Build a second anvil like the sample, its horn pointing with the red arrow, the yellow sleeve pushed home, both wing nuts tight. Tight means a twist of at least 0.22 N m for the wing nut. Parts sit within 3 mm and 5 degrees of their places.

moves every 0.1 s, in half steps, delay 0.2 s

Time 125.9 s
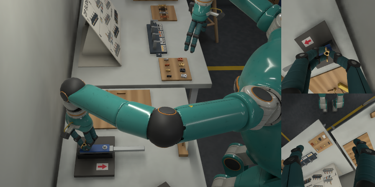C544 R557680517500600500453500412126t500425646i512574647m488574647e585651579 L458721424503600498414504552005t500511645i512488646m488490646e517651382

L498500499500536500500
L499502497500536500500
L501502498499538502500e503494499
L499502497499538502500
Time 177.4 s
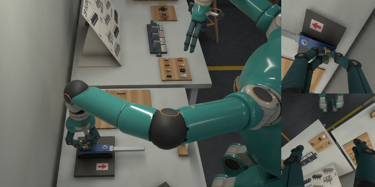C544 R556680517500600500453500412126t500425646i512574647m488574647e585651579 L459722423500600500406500467004t500513645i512486646m488496645e518650380

hold
L503498497499544497500m500506497
L503498497498580499500
L503498497500558500500
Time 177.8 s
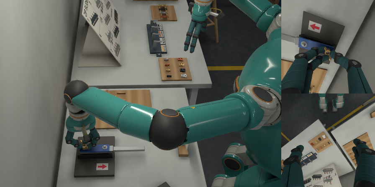C544 R556680517500600500453500412126t500425646i512574647m488574647e585651579 L459722423500600500401500484004t500513645i512486646m488496645e518650380

L501498496500520500500
hold
hold
L501498496500544500500
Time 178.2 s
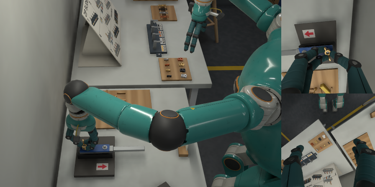C544 R556680517500600500453500412126t500425646i512574647m488574647e585651579 L459722424500600500400500510004t500513645i512486646m488496645e518651379

L502498494500580500500e503496499
L502498494500558500500
L501498496498520499500
hold
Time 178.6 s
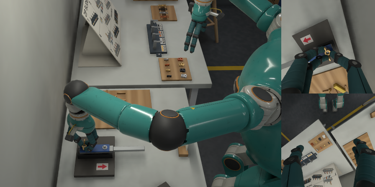C544 R556680517500600500453500412126t500425646i512574647m488574647e585651579 L459722424500600501410500544004t500512645i512486646m488496645e518651379

L500498494
L500498494500506500500
L500498494500544500500
L500498494499576502500
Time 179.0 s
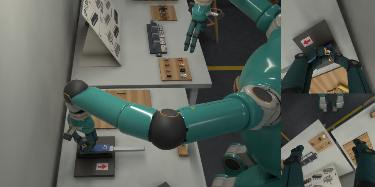C544 R556680517500600500453500412126t500425646i512574647m488574647e585651579 L459722424501600500413500550004t500512645i512486646m488496645e518650380

L499498496499556502500i500509496m500505498
hold
L498498495500502500500
hold
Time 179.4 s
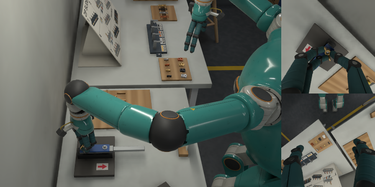C544 R557680517500600500453500412126t500425646i512574647m488574647e585651579 L459722424500600500437500578004t500512645i512486646m488496645e518651379

hold
L498498495499542502500
L499498496499580502500
L498498495500558500500
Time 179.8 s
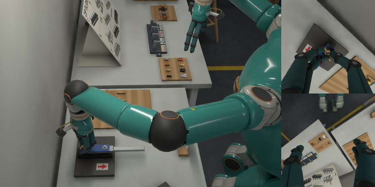C544 R557680517500600500453500412126t500425646i512574647m488574647e585651579 L459722424500600500449500586004t500512645i512486646m488496645e518652379

L497498497498520499500
hold
hold
L497498497502544501500e503496499
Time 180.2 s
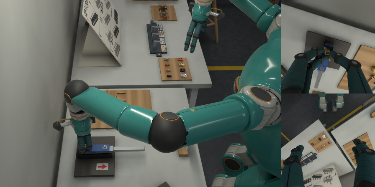C544 R557680517500600500453500412126t500425646i512574647m488574647e585651579 L459722424501600500473501596004t500512645i512486646m488496645e518652379

L497498497502582501500
L495498496499558502500
L495498496499520502500
hold
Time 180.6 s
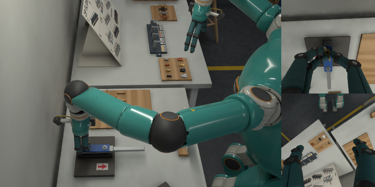C544 R557680517500600500453500412126t500425646i512574647m488574647e585651579 L460722423501600500509500600004t500512645i512486646m488496646e518652379

hold
L494498498499542502500
L494498498499580502500
L494498498500558500500
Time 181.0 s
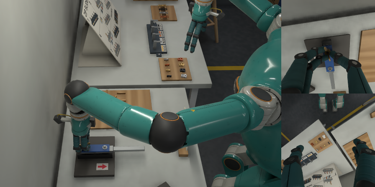C544 R557680517500600500453500412126t500425646i512574647m488574647e585651579 L460722423500600500526500596004t500512645i512486646m488496646e518652379

L494498498500520500500
hold
hold
L494498498501544503500e502492501
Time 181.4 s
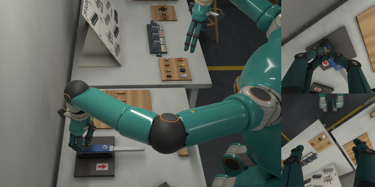C544 R557680517500600500453500412126t500425646i512574647m488574647e585651579 L460722423501600499551500586004t500512645i512486645m488496646e518653379

L494498498501580503500
L494498500501558503500t500486494i500510496m500506498
L494498500500520500500
hold
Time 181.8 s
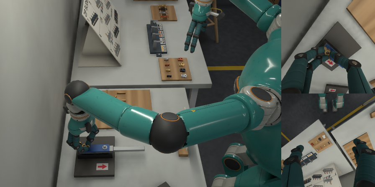C544 R557680517500600500453500412126t500425646i512574647m488574647e585651579 L460722423500600500578500563004t500512645i512486645m488496645e518652379

hold
L495498502501544503500
L495498502501582503500
L495498502502558501500
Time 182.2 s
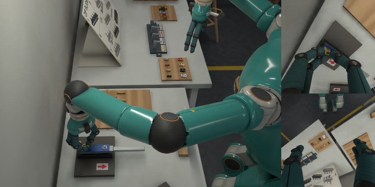C544 R557680517500600500453500412126t500425646i512574647m488574647e585651579 L460722423500600499588500548004t500513645i512487645m488496646e518653379

L495498502500520500500
hold
L497498503501500503500
hold
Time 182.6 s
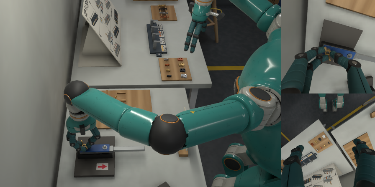C544 R557680517500600500453500412126t500425646i512574647m488574647e585651579 L460722423501600499597499523004t500513645i512487645m488496646e518653379

hold
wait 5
L495498502500528500500
L495498502500552500500
L497498503502536501500
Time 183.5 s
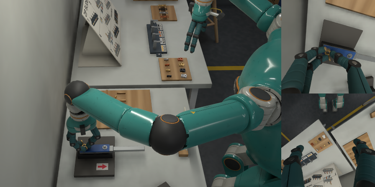C544 R557680517500600500453500412126t500425646i512574647m488574647e585651579 L460722423500600500597500523004t500512645i512487645m488496646e518653378

L497498503501512503500
hold
hold
L496498505502528501500
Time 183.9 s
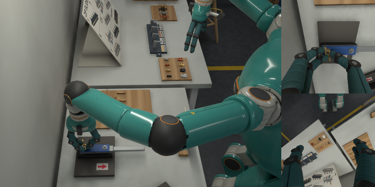C544 R557680517500600500453500412126t500425646i512574647m488574647e585651579 L459722423500600499600500498004t500512645i512487645m488496646e518654378

L496498505502552501500
L499498504500536500500
L499498504500512500500
hold
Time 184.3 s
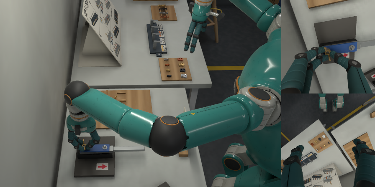C544 R557680516500600500453500412126t500425646i512574647m488574647e585651579 L459722422500600500597500475004t500512645i512487645m488496646e518654378

hold
L498496506502528501500e501492503
L498496506502552501500
L498496506500538500500
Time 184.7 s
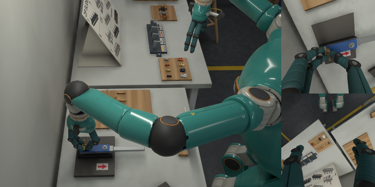C544 R557680517500600500453500412126t500425646i512574647m488574647e585651579 L459722422500600500595500470004t500512645i512487645m488496646e518653378

hold
L498498506502502501500
hold
hold
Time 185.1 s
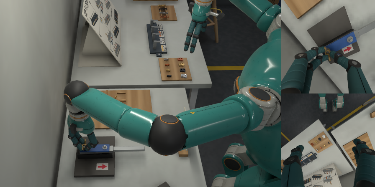C544 R557680517500600500453500412126t500425646i512574647m488574647e585651579 L459722422500600499586500449004t500512645i512487645m488496646e518653378

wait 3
Lt500485493i500509497m500505498
hold
Lt500488494i500507497m500504498
Lt500495498i500503499m500502499
Lt500501500i500499500m500499500
Lt500502500i500498500m500498500
Lt500503500i500497500m500496500
L501498504t500503500i500496500m500495501
Lt500511500i500488501m500480501
Lt500516500i500483501m500471500
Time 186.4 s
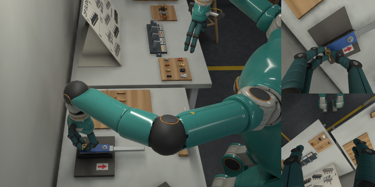C544 R557680517500600500453500412126t500425646i512574647m488574647e585651579 L459722423500600500586500449008t500516645i512485646m488495645e518653378

Lt500512500i500488501m500477500
Li500495500m500490500
Lm500499500
hold
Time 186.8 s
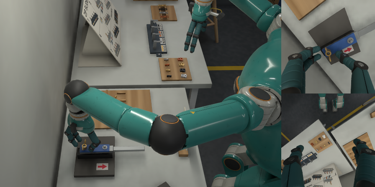C544 R557680517500600500453500412126t500425646i512574647m488574647e585651579 L459722423500600500586500449044t500530646i512470647m488468646e518653378

L500500500500496500500
L500500500500462500500
L500500500500424500500
L500500500500406500500
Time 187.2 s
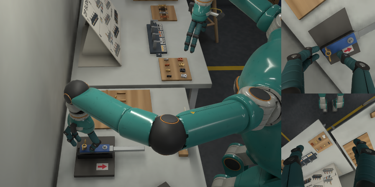C544 R557680517500600500453500412126t500425646i512574647m488574647e585651579 L459722423500600500587500450045t500531646i512470647m488469646e518653378

L500500500500402500500
L498500499500402500500e501490504
L498500499500402500500
L500498500500402500500
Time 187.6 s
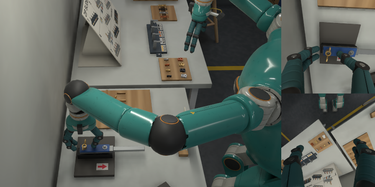C544 R557680517500600500453500412126t500425646i512574647m488574647e585651579 L459722423500600500597500523044t500531646i512470647m488469646e518653379

L502500501500402500500
L502502501500402500500
L500502500500402500500
L501500498500402500500e499496502
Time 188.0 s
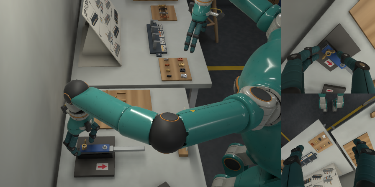C544 R557680517500600500453500412126t500425646i512574647m488574647e585651579 L459722423500600500556500583044t500531646i512470647m488469646e518652379

L500500500500402500500
L500500500500400500500
L500500500500402500500e501492503
L500500500500402500500
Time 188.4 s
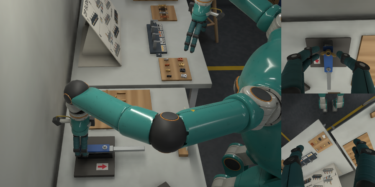C544 R557680517500600500453500412126t500425646i512574647m488574647e585651579 L459722423500600500484500599044t500531646i512470647m488469646e518652379

L500498500500402500500
L498500499500402500500
L498500499500404500500
L500502500500426500500
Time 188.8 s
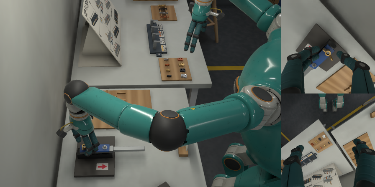C544 R557680517500600500453500412126t500425646i512574647m488574647e585651579 L459722423500600500421500561044t500531646i512470647m488469646e518651379

L502500501500452500500
L500500500500474500500e501492503
hold
hold
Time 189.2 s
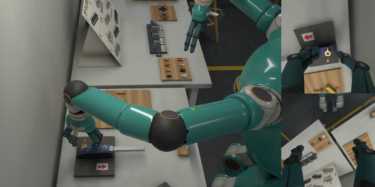C544 R557680517500600500453500412126t500425646i512574647m488574647e585651579 L459722423500600500401500516044t500531646i512470647m488469646e518650379

Lt500496500i500503500m500503500
Lt500495500i500505500m500505500
Lt500495500i500505500
Lt500495500i500505500m500505500
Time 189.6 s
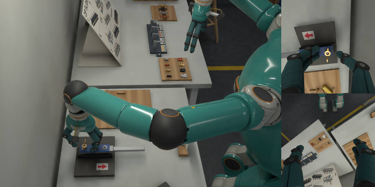C544 R557680517500600500453500412126t500425646i512574647m488574647e585651579 L459722423500600500401500514041t500529646i512471647m488470646e518650380

Lt500495500i500505500m500505500
Lt500495500i500505500m500505500
Lt500495500i500505500m500505500
Lt500495500i500505500m500505500
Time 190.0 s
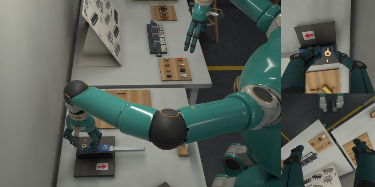C544 R557680517500600500453500412126t500425646i512574647m488574647e585651579 L459722423500600500401500514030t500524646i512477647m488476646e518650380

Lt500495500i500505500m500505500
Lt500495500i500505500m500505500
Lt500495500i500505500m500505500
Lt500495500i500505500m500505500
